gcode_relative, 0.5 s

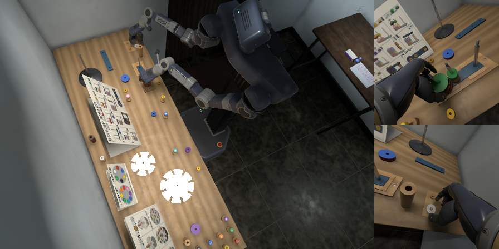R 332 -639 48, 4 17 -98, 98 -22 0, 25, tips 15 19 124, 15 75 125, 6 43 74, -10 40 66, -21 39 60. L 384 -326 74, -3 -17 -98, -99 14 0, 43, tips 15 -7 125, 15 -86 125, 6 -43 73, -10 -41 63, -21 -38 57. Base. Camera 656 430 1393, -26 -26 -93, -89 44 13

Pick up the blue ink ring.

T1 G91 G1 X0.0 Y0.0 Z0.0 A0.0 B0.0 C0.0 S25.7
T2 G91 G1 X0.3 Y-0.5 Z37.9 A0.0 B0.0 C0.0 S42.9
T2 M100 (middle) 0.0 0.1 1.2
T2 M100 (ring) 0.2 0.1 1.4
T2 M100 (little) -0.6 -1.3 2.5
